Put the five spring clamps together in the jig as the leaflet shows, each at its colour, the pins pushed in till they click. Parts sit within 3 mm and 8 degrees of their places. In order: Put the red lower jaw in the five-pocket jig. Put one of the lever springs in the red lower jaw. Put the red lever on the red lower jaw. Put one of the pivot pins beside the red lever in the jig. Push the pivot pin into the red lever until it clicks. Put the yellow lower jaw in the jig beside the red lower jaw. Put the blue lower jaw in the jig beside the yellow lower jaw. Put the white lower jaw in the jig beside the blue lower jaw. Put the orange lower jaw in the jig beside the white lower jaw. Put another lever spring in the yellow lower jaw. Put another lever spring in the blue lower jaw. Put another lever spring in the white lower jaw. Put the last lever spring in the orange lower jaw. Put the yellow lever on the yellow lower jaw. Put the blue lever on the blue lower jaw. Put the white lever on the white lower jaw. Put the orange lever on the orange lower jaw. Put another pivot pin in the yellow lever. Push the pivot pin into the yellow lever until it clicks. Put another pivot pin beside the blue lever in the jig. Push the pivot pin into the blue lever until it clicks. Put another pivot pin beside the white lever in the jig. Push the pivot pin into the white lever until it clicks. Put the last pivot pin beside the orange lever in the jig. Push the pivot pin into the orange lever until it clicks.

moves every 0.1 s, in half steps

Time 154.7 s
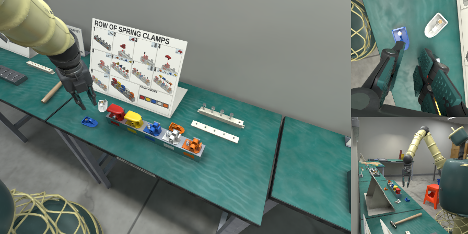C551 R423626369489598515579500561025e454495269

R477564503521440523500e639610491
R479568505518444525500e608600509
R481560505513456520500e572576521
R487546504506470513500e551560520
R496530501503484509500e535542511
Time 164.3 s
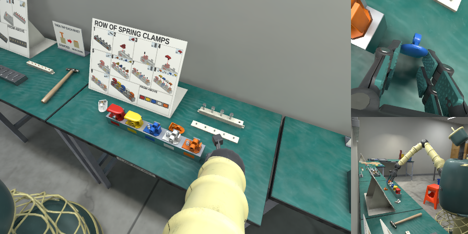C551 R535652321515587547596500471035e479522216

hold
hold
hold
R500482500
R496468499500502500500
R480464489494508501500
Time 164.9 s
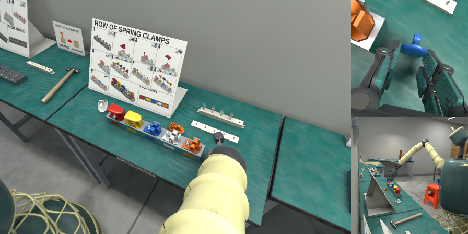C551 R534648320515587547595500469035e478521215

R459466475485516506500e447428538
R442468469478526509500e432412560
R431470465474532512500e420406583
R425472464469536517500e416412598
R418472471464544525500e417424606
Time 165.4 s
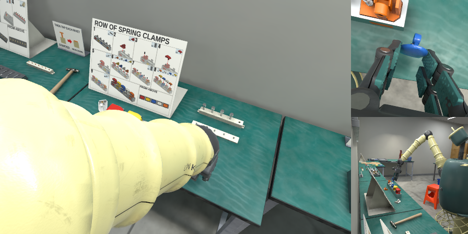C551 R517640311514597521583500444035e458498233

R412470480461552530500e429442606
R414472493462554537500
R422474504466554539500
R432478518471554544500
R438480531476554547500
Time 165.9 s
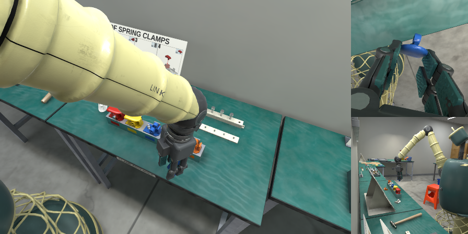C551 R496632312482598491544500410035e446489257

R445482540482554548500
R452486549488554551500
R458488562492556551500
R464490575496556552500e569550501
R468492588504554551500
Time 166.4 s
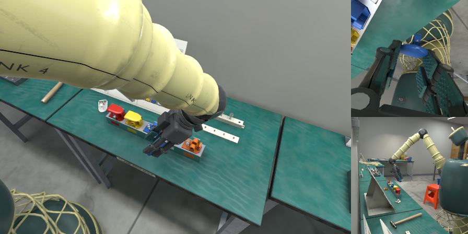C551 R484629328438578504494499400035e459498264

R477494596508554550500
R486500601511550546500
R493504596514544539500
R499506573512532526500
R501506545508520513500
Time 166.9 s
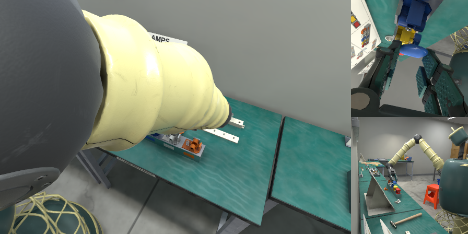C551 R481629351422552536458499409035e476513262

R498506524505512507500
R498504510
hold
hold
hold
hold
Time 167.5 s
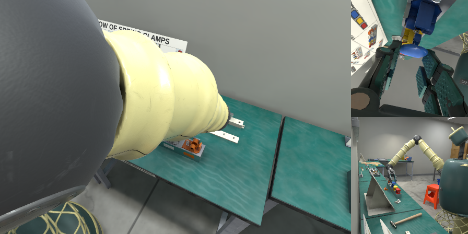C551 R481630353423550539455500411035e478515261

R500504500
R500506502500498500500
R498508502
R498510502
R498510500
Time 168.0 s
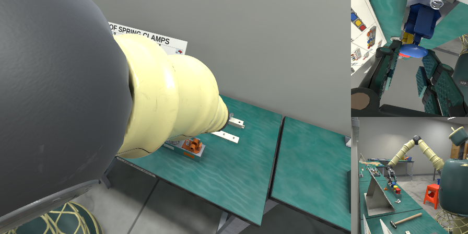C551 R481632354422550539455500410035e479516262

R500508500
R500508500
R500510502
R498510502
hold
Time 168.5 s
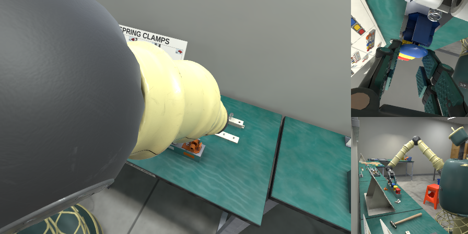C551 R481635354422550539455500410035e480518263

hold
hold
R500500500500500500515
R500500500500500500511
hold
